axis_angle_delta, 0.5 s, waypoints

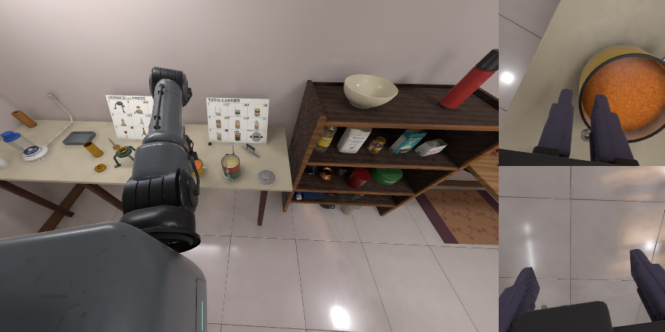R 573 -254 887, 0 0 -100, 0 -100 0, 94. L -48 710 862, 0 0 -100, -13 99 0, 21. Base. Head 80 52. Camera 173 74 1640, 11 61 -79, 98 -17 0

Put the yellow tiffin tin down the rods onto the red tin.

right position: 0.0 0.0 0.0
left position: 0.0 -0.1 -3.1; rotation: 0.03 0.02 1.00 1.4
head: -0.1 0.0
